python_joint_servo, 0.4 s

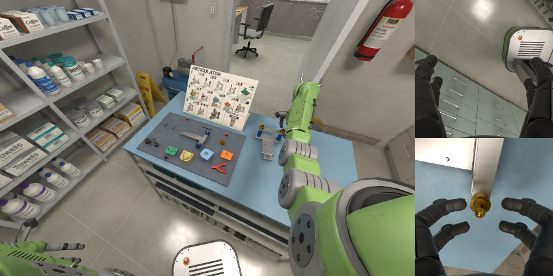R joints 32 51 5 52 125 136 109, 578 -531 79, -1 -6 -100, 97 -24 0, 44, tips 19 -29 132, 18 30 131, -18 29 131, -18 -29 131. L joints 66 -51 91 78 106 164 130, 202 461 87, 0 0 -100, 0 -100 0, 126, tips 18 74 147, 18 -74 147, -18 -74 147, -18 74 147. Torso joints 752. Base. Head -10 50. Camera 108 -14 694, 63 -11 -77, -17 -98 0
right.servo_j([0.566, 0.892, 0.091, 0.909, 2.183, 2.377, 1.907])
right.gripper.move(0.044)
right.move_thumb(0.019, -0.029, 0.132)
right.move_index(0.018, 0.030, 0.131)
right.move_middle(-0.018, 0.029, 0.131)
right.move_ring(-0.018, -0.029, 0.131)
left.servo_j([1.144, -0.895, 1.592, 1.362, 1.851, 2.857, 2.277])
left.gripper.move(0.126)
left.move_thumb(0.018, 0.074, 0.147)
left.move_index(0.018, -0.074, 0.147)
left.move_middle(-0.018, -0.074, 0.147)
left.move_ring(-0.018, 0.074, 0.147)
torso.move(0.752)
base.move(0.000, 0.000, 0.000)
head.move(-0.174, 0.877)

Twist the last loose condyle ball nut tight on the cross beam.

right.servo_j([0.565, 0.887, 0.099, 0.906, 2.191, 2.369, 1.819])
right.gripper.move(0.042)
right.move_index(0.018, 0.029, 0.131)
left.servo_j([1.144, -0.894, 1.592, 1.361, 1.851, 2.857, 2.277])
